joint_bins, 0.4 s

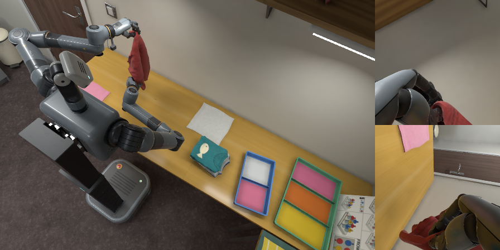R joints 36 30 -74 117 -15 -58 -1, 501 94 1037, 84 -11 -53, 13 99 0, 0, tips 16 39 124, 24 51 125, 6 50 125, -13 48 121. L joints 55 91 -42 141 27 -51 80, 564 134 1353, 64 -17 -74, -72 19 -67, 0, tips 16 -44 121, 25 -59 124, 6 -59 124, -13 -54 121. Torso joints 767. Base. Camera -174 -544 2115, 48 18 -86, 52 -85 11

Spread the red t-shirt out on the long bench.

129 127 129 125 130 130 128 0 128 128 128 128 128 128 128 128 128 128 128 128 128 125 126 125 127 129 127 0 128 128 128 128 128 128 128 128 128 128 128 128 128 97 130 101
